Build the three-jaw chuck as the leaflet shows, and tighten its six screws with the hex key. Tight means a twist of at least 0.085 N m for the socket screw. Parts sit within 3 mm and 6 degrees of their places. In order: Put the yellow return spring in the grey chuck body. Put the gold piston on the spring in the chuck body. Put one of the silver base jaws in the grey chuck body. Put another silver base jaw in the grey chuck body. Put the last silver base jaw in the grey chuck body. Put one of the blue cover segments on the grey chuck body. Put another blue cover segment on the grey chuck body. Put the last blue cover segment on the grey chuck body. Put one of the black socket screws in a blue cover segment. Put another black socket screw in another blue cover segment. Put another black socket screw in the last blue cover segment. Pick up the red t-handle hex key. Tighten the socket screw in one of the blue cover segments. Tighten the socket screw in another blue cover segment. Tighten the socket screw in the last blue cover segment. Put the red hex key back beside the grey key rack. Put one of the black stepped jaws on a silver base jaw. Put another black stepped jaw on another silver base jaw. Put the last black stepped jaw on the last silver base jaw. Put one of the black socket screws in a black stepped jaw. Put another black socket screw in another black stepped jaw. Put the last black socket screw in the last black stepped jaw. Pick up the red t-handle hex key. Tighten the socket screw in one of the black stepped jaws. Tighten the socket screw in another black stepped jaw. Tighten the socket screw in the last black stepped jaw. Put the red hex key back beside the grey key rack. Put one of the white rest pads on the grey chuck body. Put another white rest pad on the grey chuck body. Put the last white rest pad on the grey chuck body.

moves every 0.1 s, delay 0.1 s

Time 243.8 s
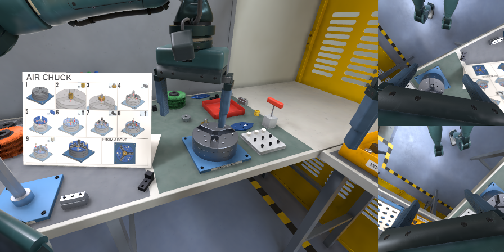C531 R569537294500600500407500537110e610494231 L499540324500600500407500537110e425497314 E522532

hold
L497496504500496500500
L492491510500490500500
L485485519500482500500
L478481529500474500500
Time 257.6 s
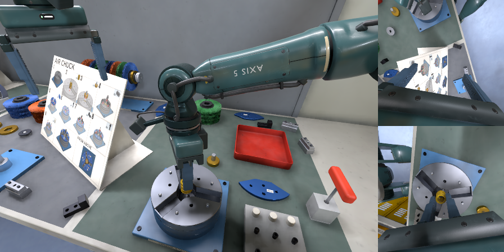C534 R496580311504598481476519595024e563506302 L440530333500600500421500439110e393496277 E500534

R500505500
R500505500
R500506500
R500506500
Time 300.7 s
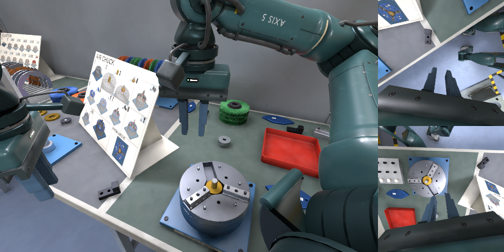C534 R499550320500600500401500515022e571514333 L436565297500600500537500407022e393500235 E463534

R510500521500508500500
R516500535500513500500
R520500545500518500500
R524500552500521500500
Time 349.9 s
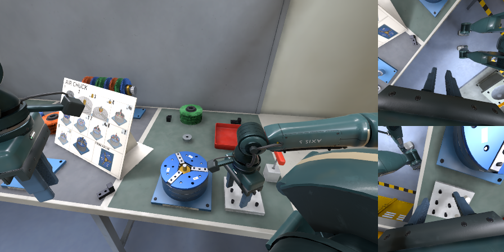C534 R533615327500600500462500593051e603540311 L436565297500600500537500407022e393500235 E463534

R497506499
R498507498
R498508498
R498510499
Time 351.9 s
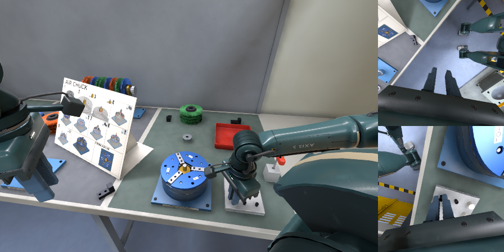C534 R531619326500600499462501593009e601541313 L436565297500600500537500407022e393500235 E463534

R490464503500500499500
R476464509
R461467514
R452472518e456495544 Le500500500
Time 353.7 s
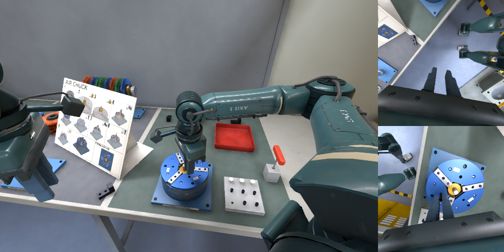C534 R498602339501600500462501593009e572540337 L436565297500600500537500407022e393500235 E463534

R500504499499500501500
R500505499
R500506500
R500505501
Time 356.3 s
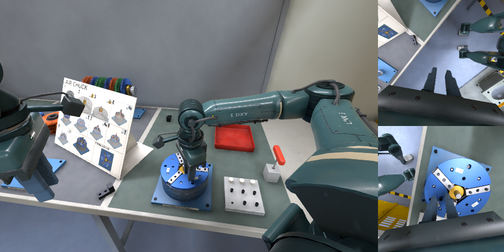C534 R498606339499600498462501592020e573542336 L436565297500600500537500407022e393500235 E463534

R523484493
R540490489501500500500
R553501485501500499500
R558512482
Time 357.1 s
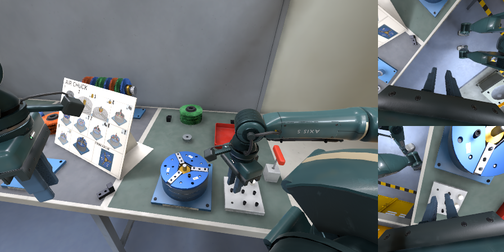C534 R533609329500600500462500592020e603540312 L436565297500600500537500407022e393500235 E463534

R523517493
R512509496e507501489
hold
hold
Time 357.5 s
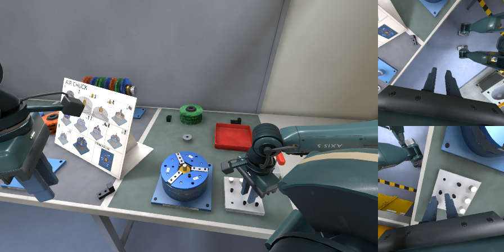C534 R542615326500600500462500592020e609539301 L436565297500600500537500407022e393500235 E463534

hold
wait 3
R500501500
hold
hold
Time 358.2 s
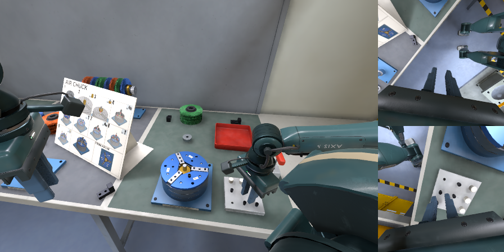C534 R542615326500600500462501592020e609539301 L436565297500600500537500407022e393500235 E463534

hold
R498507498
R496514498
R497516499
R499513499
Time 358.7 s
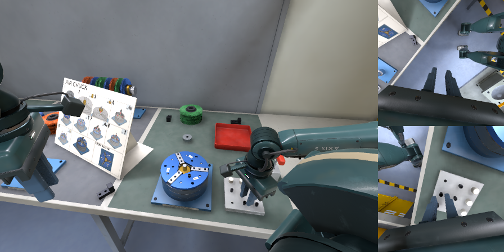C534 R541619325501600499462501592020e608540304 L436565297500600500537500407022e393500235 E463534

R500508499
R500503500
hold
hold
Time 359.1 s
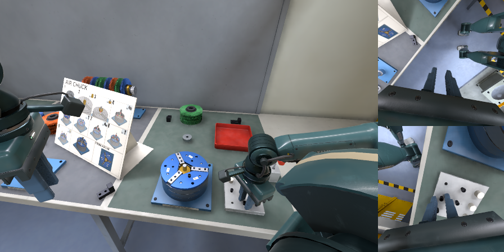C534 R541622325500600500462501592020e607540304 L436565297500600500537500407022e393500235 E463534

R500500500501500499481
hold
R500500500500500500500
hold
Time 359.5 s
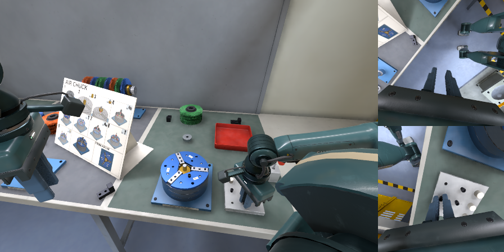C534 R541622325501600500462500592009e607540305 L436565297500600500537500407022e393500235 E463534

hold
hold
R500487500
R500474500
R499463501
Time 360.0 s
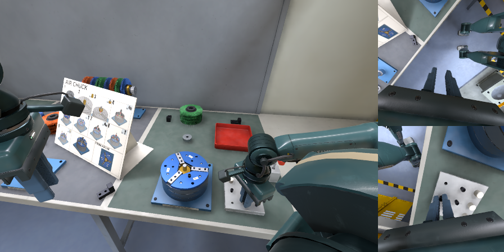C534 R541620325501600500462500592009e607539304 L436565297500600500537500407022e393500235 E463534

R495458503
R484457512
R471461522
R459473532
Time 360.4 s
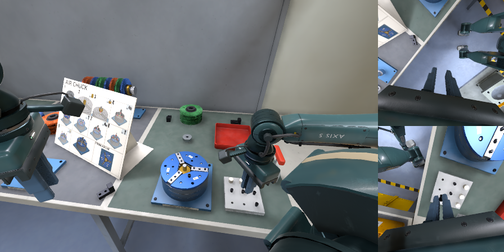C534 R536601329501600500462500592009e605540308 L436565297500600500537500407022e393500235 E463534

R452486537
R448495540e451499551
R447498540e450497544 Le500498501
R449501538500500501500e450498537
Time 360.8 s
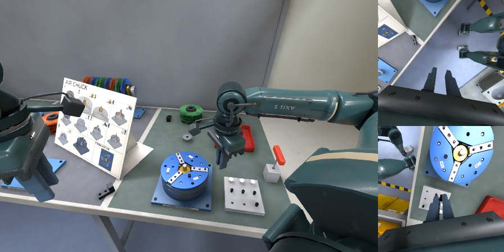C534 R516597344501600499462501592009e586540329 L436566297500600500537500407022e393500235 E463534

R456504534e456501528
R471510523e472503516
R486516511e484503508
R496513503
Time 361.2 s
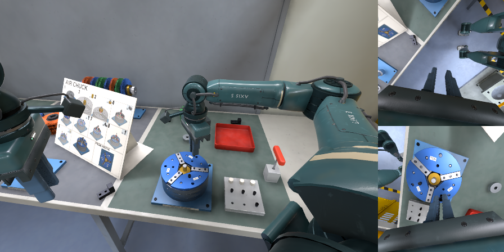C534 R501598355501600499462502592009e573540336 L436565297500600500537500407022e393500235 E463534

hold
hold
hold
R500501501
R501503501
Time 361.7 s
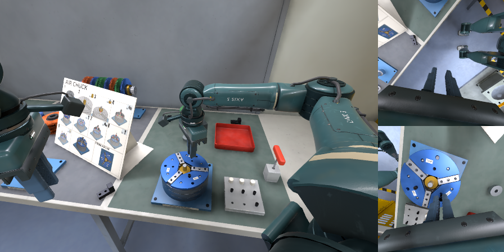C534 R500601356501600499462501592009e572540337 L436565297500600500537500407022e393500235 E463534

R501505500501500500500
R501506500
R500505500
R500505500
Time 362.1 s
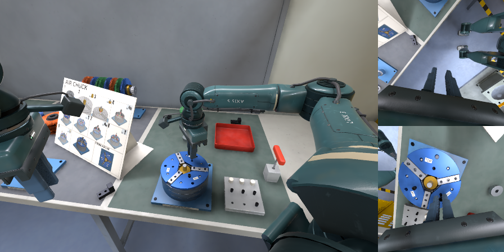C534 R500603356501600500462500592009e572541337 L436565297500600500537500407022e393500235 E463534

R500506500
R500506500
R500506500
R500505500
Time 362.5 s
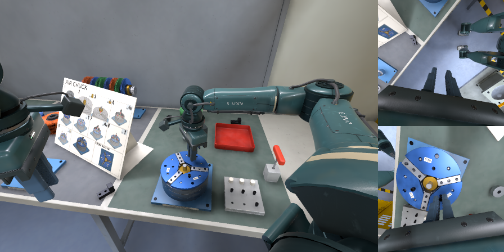C534 R500605356501600500462500592009e572542337 L436565297500600500537500407022e393500235 E463534

R500505500
R500505500
R500505501
hold
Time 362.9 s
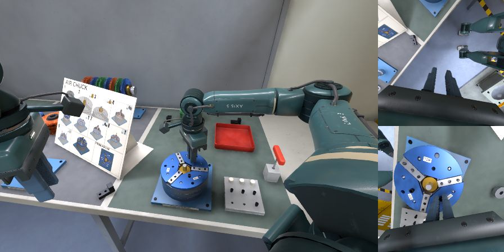C534 R500608356501600500462500592009e572542337 L436565297500600500537500407022e393500235 E463534

hold
R500500500500500500500
hold
hold
hold
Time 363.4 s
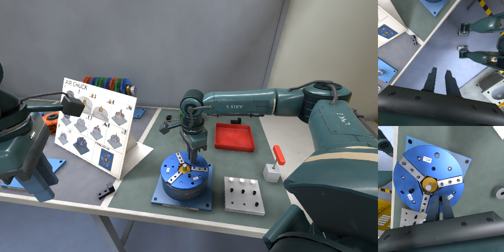C534 R500608356501600500462500592009e572542337 L436565297500600500537500407022e393500235 E463534

R500500500500500500511
hold
hold
hold
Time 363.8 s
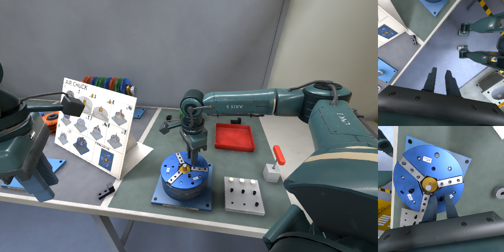C534 R500608356501600500462500592020e572542337 L436565297500600500537500407022e393500235 E463534

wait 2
R500498500
R500493501
R504488499
R514484492
R528485483
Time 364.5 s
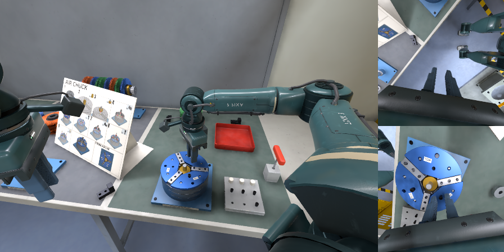C534 R501605356501600500462500592020e573542336 L436565297500600500537500407022e393500235 E463534

R541493474
R550502469
R553508467
R553511467
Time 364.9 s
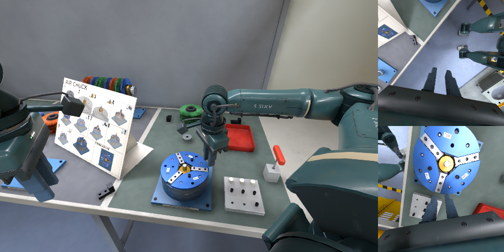C534 R516601346500600500462500592020e589541327 L436565297500600500537500407022e393500235 E463534

R551515468
R550519469e537496447
R544522472e529496450
R536520477e522495456
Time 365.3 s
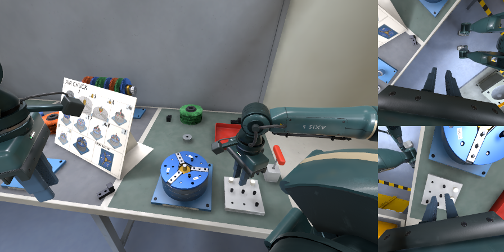C534 R541608331501600500462500592020e610539300 L436565297500600500537500407022e393500235 E463534

R526516483
R517511490
R508505495
R502501499
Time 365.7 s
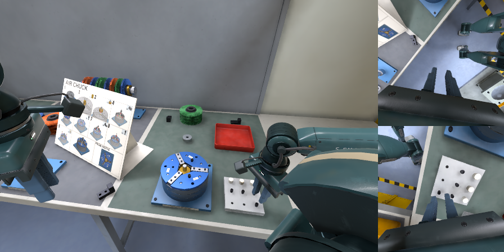C534 R550615325501600500462500592020e613538291 L436566297500600500537500407022e393500235 E463534

hold
hold
R498508499
R495516498
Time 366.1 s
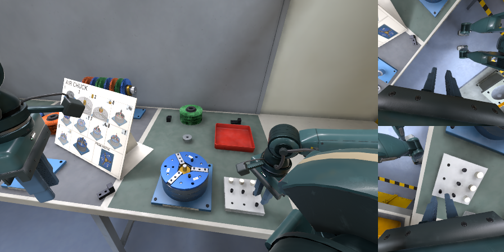C534 R551615325501600500462500592020e613538290 L436566297500600500537500407022e393500235 E463534

R496519498
R498516499
hold
R500502500
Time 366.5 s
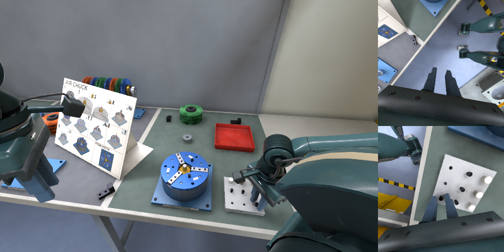C534 R549622324501600500462501592020e612538295 L436566297500600500537500407022e393500235 E463534

hold
hold
R500500500500500500481
hold
hold
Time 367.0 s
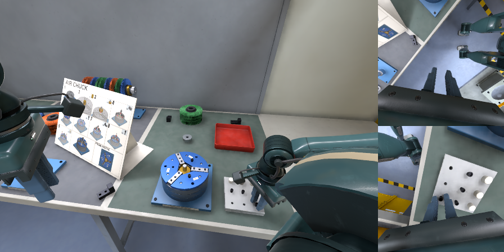C534 R549622324501600500462501592012e612538295 L436566297500600500537500407022e393500235 E463534

hold
hold
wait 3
R500488500
R499475500
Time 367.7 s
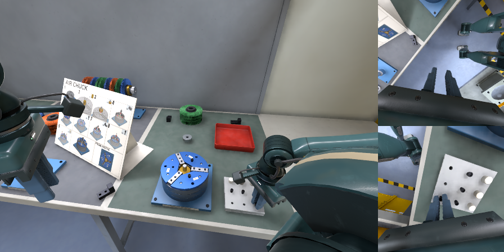C534 R549622324501600500462501592009e612538295 L436566297500600500537500407022e393500235 E463534

R494466502e502505493
R486463505
R470465512
R454468518
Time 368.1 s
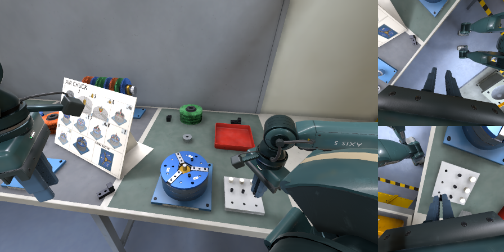C534 R545607326501600500462500592009e612538293 L436565297500600500537500407022e393500235 E463534

R445474522
R442478523
R440482523
R440486523e445498551
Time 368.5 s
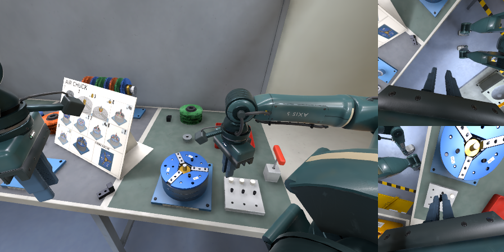C534 R519596336501600499462501592009e593540323 L436565297500600500537500407022e393500235 E463534

R439493524e442497544
R439499524501500500500e441498536
R444506522e445501528
R451512520e451503519
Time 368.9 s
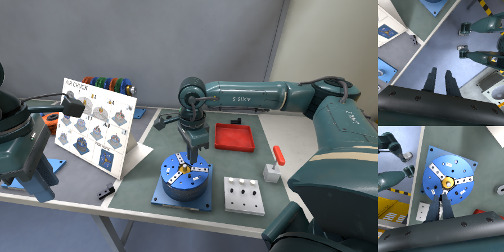C534 R497595345502600500462501592009e574540336 L436566297500600500537500407022e393500235 E463534

R467516514
R482518508
R495513504
R499505501
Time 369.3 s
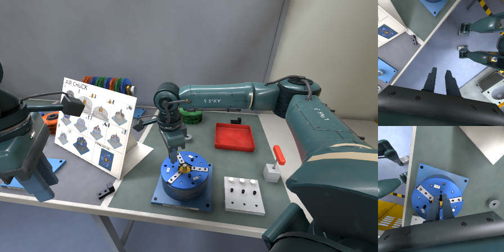C534 R484601350501600500462500592009e558541342 L436565297500600500537500407022e393500235 E463534

hold
hold
R501500500
R501502500
R500504500499501500500
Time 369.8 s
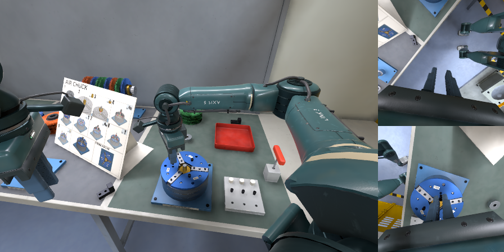C534 R484601350501600500462500592009e558542342 L436565297500600500537500407022e393500235 E463534

R500506500
R500505500500500500500
R500505500
R500505500
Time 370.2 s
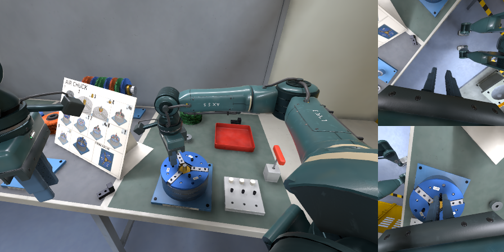C534 R484603350501600500462501593009e558543342 L436565297500600500537500407022e393500235 E463534

R500505500
R500505500
R500505499
R500505499
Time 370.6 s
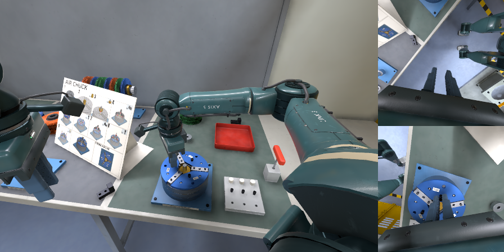C534 R484606350501600500462501593009e558544342 L436565297500600500537500407022e393500235 E463534

R500505500
R500505500
hold
R500502500
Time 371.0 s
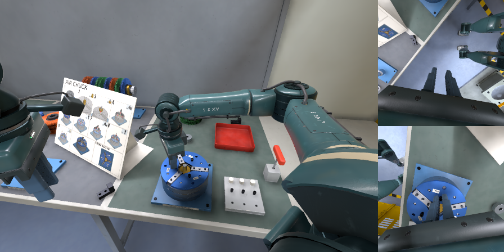C534 R484607350501600500462500593009e558544342 L436565297500600500537500407022e393500235 E463534

hold
hold
R500500500
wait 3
R500500500500500500511
hold
hold
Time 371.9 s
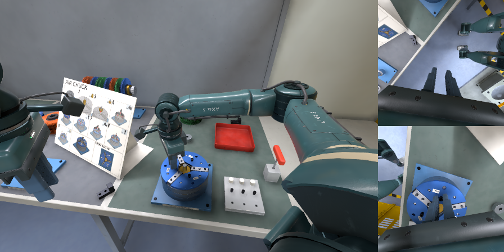C534 R484607350501600500462500593020e558544342 L436565297500600500537500407022e393500235 E463534

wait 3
R500498500
R500494500
R503486500500502500500
R509477500500506500500
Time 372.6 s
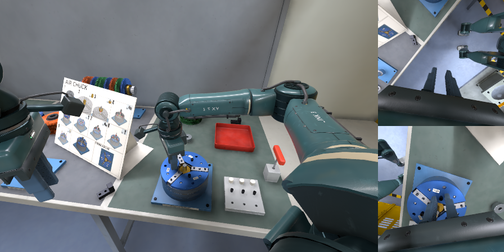C534 R484606350501600500462500593020e558544342 L436565297500600500537500407022e393500235 E463534

R519474501500513500500
R533482501500522500500
R544491502500530500500
R549495502500533500500
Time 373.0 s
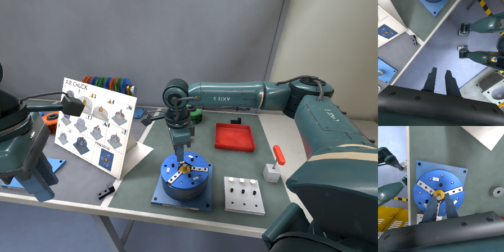C534 R492597350501600500480500598020e566541339 L436565297500600500537500407022e393500235 E463534

R549496502500533500500
R549495501500534500500
R549495501499534500500
R549494502499534500500
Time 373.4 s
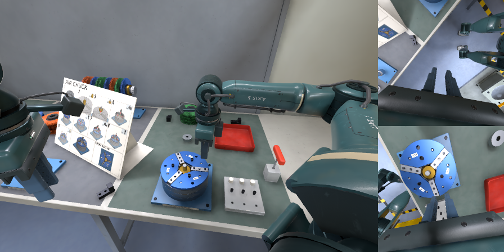C534 R515595351501600500535500594020e589540326 L436565297500600500537500407022e393500235 E463534

R549494502500533500500
R549494502500533500500
R548495502500533500500
R549496502499534500500
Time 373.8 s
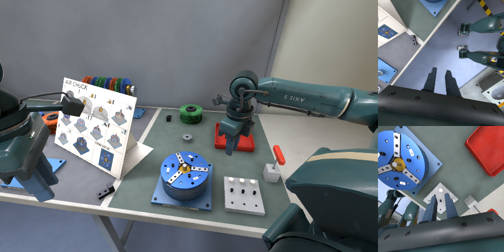C534 R536592351500600500575500566020e602539312 L436565297500600500537500407022e393500235 E463534

R549497502499534500500e522502465 Le500500500
R549498502500533500500e519504466
R547499502500532500500
R545500502500530500500
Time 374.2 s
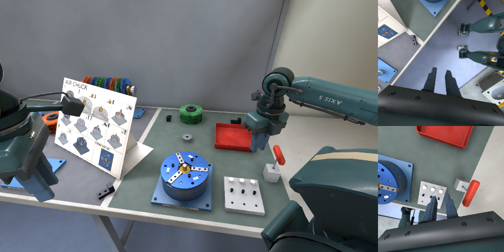C534 R554591352500600500596500529020e609540301 L436565297500600500537500407022e393500235 E463534

R537500502500525500500
R527500502500519500500
R517500501500512499500
R508500500500505499500
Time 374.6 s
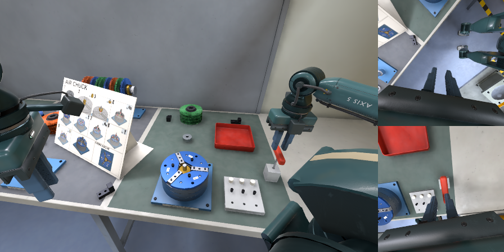C534 R570590353499600500600501491020e613540291 L436565297500600500537500407022e393500235 E463534

hold
hold
R500506502500500499518
R501513503
